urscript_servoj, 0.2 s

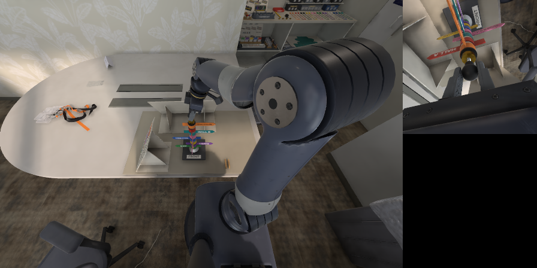R joints -21 18 92 15 65 -74, 424 198 358, 1 26 -97, -100 1 0, 29. Torso joints 545. Base. Head 0 56. Camera 12 154 818, 56 0 -83, 0 -100 0
servoj([-0.3682, 0.3096, 1.6054, 0.2658, 1.1387, -1.2977])
rq_move(188)
set_torso([0.545])
set_base([0.000, 0.000, 0.0000])
set_head([-0.0015, 0.9790])

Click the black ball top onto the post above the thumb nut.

servoj([-0.3681, 0.3100, 1.6097, 0.2663, 1.1339, -1.2992])
rq_move(253)
